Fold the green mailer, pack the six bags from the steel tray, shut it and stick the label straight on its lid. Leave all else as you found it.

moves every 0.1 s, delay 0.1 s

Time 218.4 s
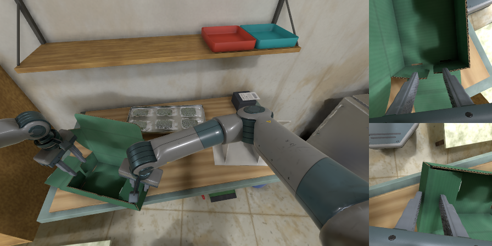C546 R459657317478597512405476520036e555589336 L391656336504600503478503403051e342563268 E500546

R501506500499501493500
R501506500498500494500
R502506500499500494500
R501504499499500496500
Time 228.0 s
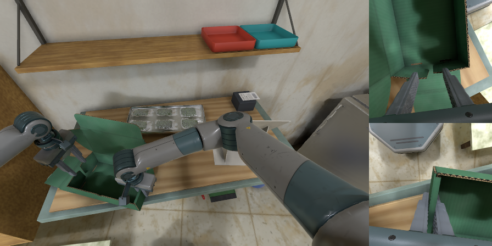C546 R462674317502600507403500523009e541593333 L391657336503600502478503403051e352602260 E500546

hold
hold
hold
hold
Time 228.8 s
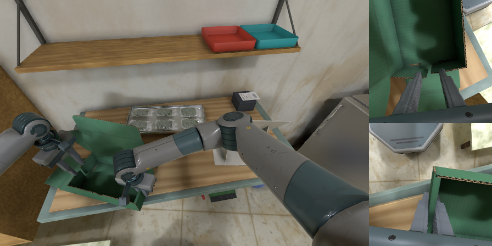C546 R462674316502600507403500523009e541592332 L390657335504600502478502403037e354606258 E500546

R500498498500500500500 L484483483504487495500e482477468
L485492482505483493495
L486501482506480492500
L486505482506479492494
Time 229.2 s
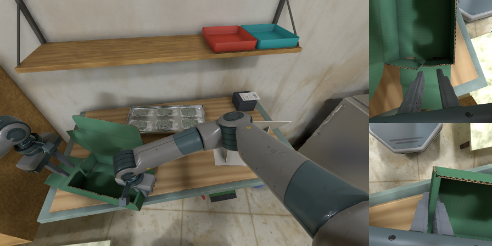C546 R462673316502600507403500523009e542592332 L385653329510599509496509400027e347597245 E500546

L485506483506479492500
R501499500 L483506483506479492495
R501499501 L483506483506479492500
R501499503500499500500 L482505483506479492495
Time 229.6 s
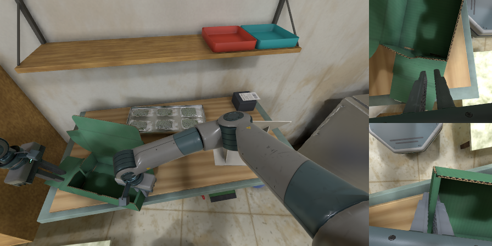C546 R462673316502600507403500523009e542592332 L379655323517597519522515404016e346596229 E500546

R500500506500497500500 L482505484506479492500
R499500508500496500500 L482505484506479492500
R499500509500496500500 L483506484506479492500
R499499509501496500500 L483507484506479493496
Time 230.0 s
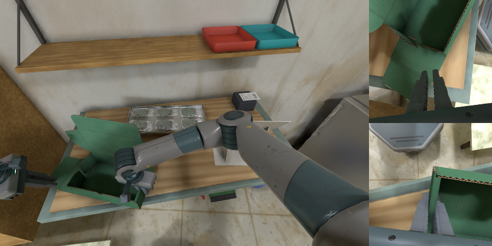C546 R461674319501600506402500519009e542591333 L373657318521593530546518413011e352604214 E500546

R499499509501496500500 L483508485506479493500
R498499509501495500500 L482508487506479493495
R498499509500495500500 L482509488506479492500
R497499509500495500500 L482511489507479492500e531528473
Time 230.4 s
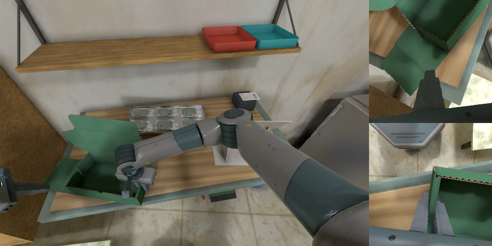C546 R461673322501600507401500515009e542590333 L368660314520589540565519426000e359610204 E500546

R497499509500495500500 L482512488506479492500e532528475
R497500509501496500500 L483513489506479492500
R498500509501496500500 L483513490506479492500
R498500509500496501500 L483514491506478492500
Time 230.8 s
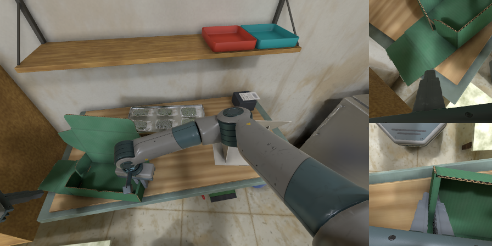C546 R459673325501600507400500509009e541589334 L361664311517583553584516448000e372621194 E500546

R499499510500496501500 L483516491506478492500
R499498510500496500500 L483516492507478492500
R498499509501496500500 L483516492507479492500
R498499509501495500500 L483515492506479492500
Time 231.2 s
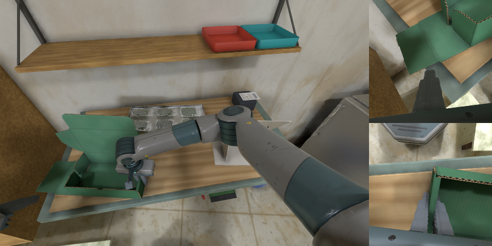C546 R458673329500600507400500504009e541588334 L355669308510578562596510472000e383628189 E500546

R498500509500495500500 L483515492506479492500
R499499509500495500500 L483515493506479493500
R499499508 L485513493505482494500
R499499506501497500500 L489510494504486495500
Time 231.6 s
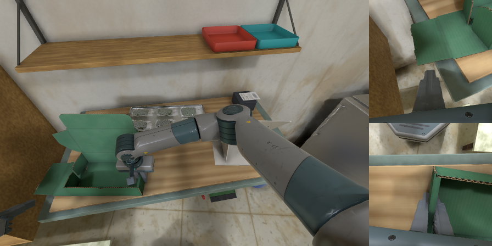C546 R458673332500600507400500499009e540587334 L350674306503573568600503493000e391633188 E500546

L494505496
R500499502 L497502497501496499500
hold
hold
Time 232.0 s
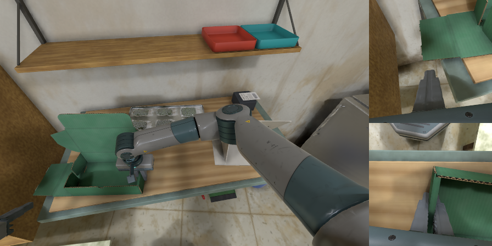C546 R457673333500600507400500497009e540587334 L347676305499571570600499502000e396636188 E500546

R501499499 L501499499
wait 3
R502498499 L501498500
hold
R502498499500500500500
hold
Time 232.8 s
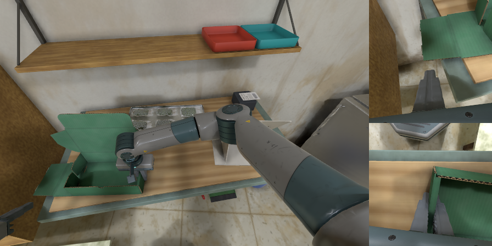C546 R458673333500600507400500497009e540587334 L347676305499572570600499503000e396636188 E500546

hold
hold
R501499499500500500514
R501499499500500500507
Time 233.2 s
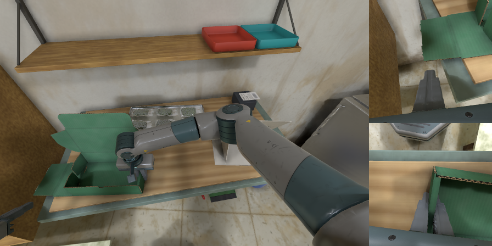C546 R458673333500600507400500497010e540587334 L347676305499572570600499503000e396636188 E500546

hold
hold
R500499499500500500510
R499495498
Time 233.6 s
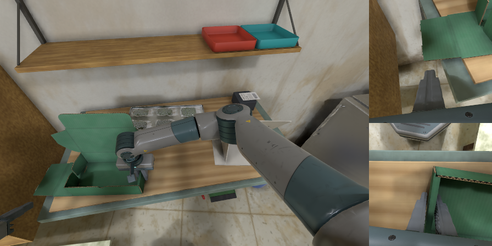C546 R458673333500600507400500497024e540587334 L347676305499572570600499503000e396636188 E500546

R497491498500500500504
R497482498
R498477498
R500480499
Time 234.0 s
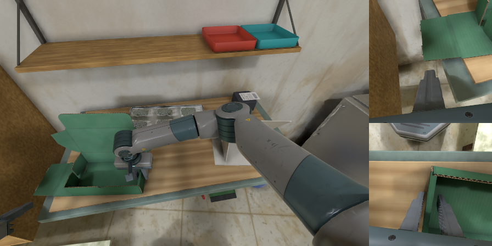C546 R456669333500600507400500497028e539584335 L347676305499572570600499503000e396636188 E500546

hold
hold
R501498499
hold
hold
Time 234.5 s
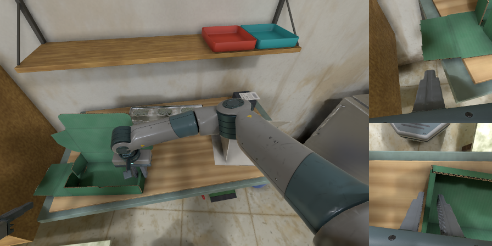C546 R456666333500600507400500497028e539582335 L347676305499572570600499503000e396636188 E500546

R501493499
R501486499
R500476499
R499468499500500501503e501486504
R497462499
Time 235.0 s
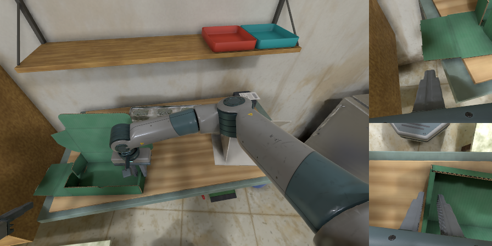C546 R456662333500600507400500497028e540580336 L347676305499572570600499503000e396636188 E500546

R493462500500500503484
R482473503501500508500
R470488505501499513492
R462505506502499516500
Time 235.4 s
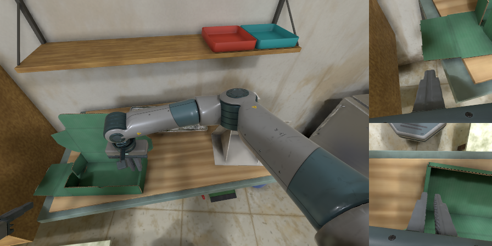C546 R452650333495600507400495497007e540575338 L347676305499572570600499503000e396636188 E500546

R459516506502499517500 L501499500
R462526504502500516500 L501501502
R466532504502500515493 L501504506501500500500
R469534503502500514500 L502508511
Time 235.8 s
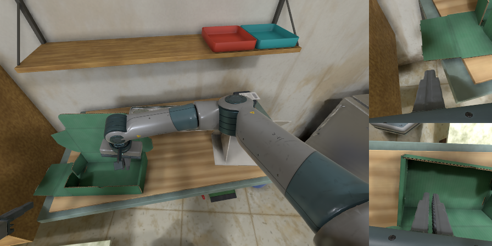C546 R439656335477597509403477496000e539584335 L347677306499572570600499503000e396637189 E500546

R472534503502500512500 L502512515e504510517
R476534502502500510500 L502514518501499501500e504511520
R482533501502499507500 L501515519e503511521
R488528500 L500515519e501510520
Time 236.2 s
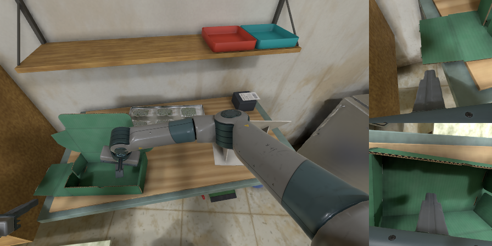C546 R431666337466593510406466495000e538591332 L348681310498571571600499503000e397639193 E500546

R493519500 L501514519
R497513499 L501512516
R499509499 L501509512
R499508499 L501505507
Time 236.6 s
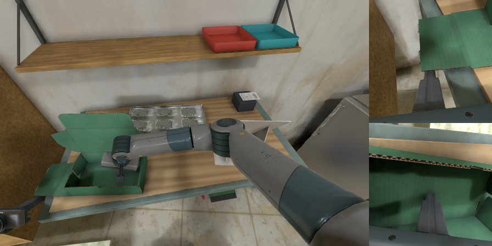C546 R427674337463592511407463494000e536597329 L348686317498570571600500503000e397642200 E500546

R499509500
R499509500
hold
hold
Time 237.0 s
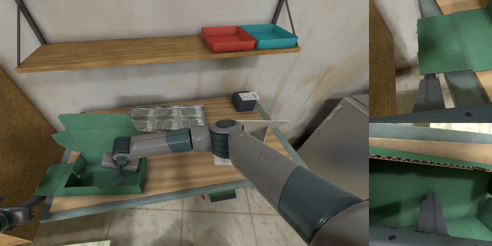C546 R426675338462592511407463494000e535597329 L347687319497570571600500504000e396643201 E500546

hold
hold
L500499500
L499499500
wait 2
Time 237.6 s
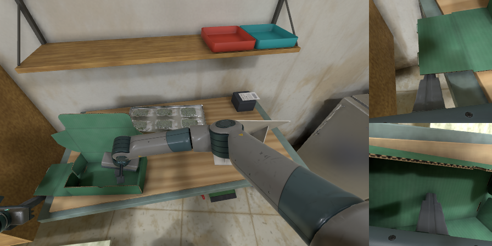C546 R426675338462592510407463494000e535597329 L347687319497571571600500504000e396643201 E500546

hold
L501491491
L501481482
L502473474
L502469472
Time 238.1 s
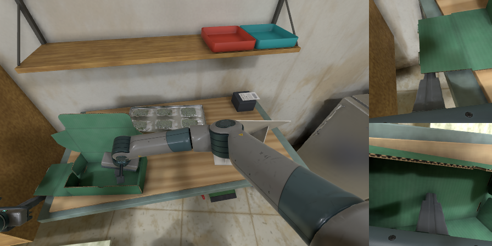C546 R426675337463592510407463494000e535597329 L347684316497571571600500504000e396641197 E500546

L505466479496501497500
L508464489492502494500
L512466505488503491500e461482515
L517472517485504489500
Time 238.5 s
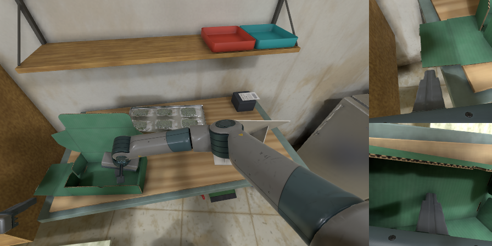C546 R426675338462592510407463494000e535597330 L348674310499573568600498503000e393637192 E500546

L522481528483505488500
L525490535483505488500
L528497539483506488500
L528500541483505488500
